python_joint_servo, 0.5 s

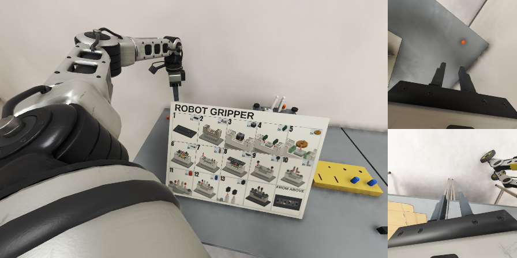R joints 106 67 -100 84 -84 96 -44, 460 -421 232, 0 0 -100, -88 48 0, 28. L joints 105 73 -118 55 -78 82 -48, 415 617 148, 0 0 -100, 48 88 0, 32. Torso joints 472. Base. Head 52 41. Camera 91 66 503, 46 59 -66, 79 -61 0
right.servo_j([1.857, 1.165, -1.746, 1.473, -1.466, 1.670, -0.766])
right.gripper.move(0.028)
left.servo_j([1.839, 1.269, -2.064, 0.955, -1.366, 1.429, -0.846])
left.gripper.move(0.032)
torso.move(0.472)
base.move(0.000, 0.000, 0.000)
head.move(0.910, 0.722)

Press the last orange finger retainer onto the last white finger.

left.servo_j([1.475, 1.201, -2.039, 0.655, -1.132, 1.213, -1.093])
head.move(0.908, 0.722)
